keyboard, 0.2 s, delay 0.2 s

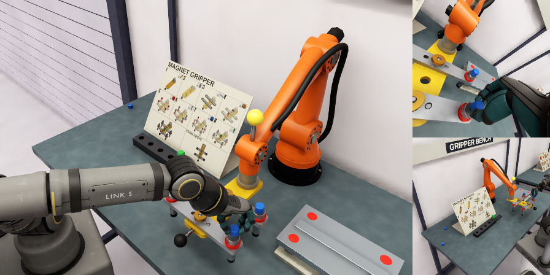R 68 582 454, 3 100 -3, 95 -2 30, 14, tips 13 25 104, 18 52 105, 3 51 105. Base. Camera 782, 1 60 80, 100 -1 0

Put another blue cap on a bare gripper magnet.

> f1 x14
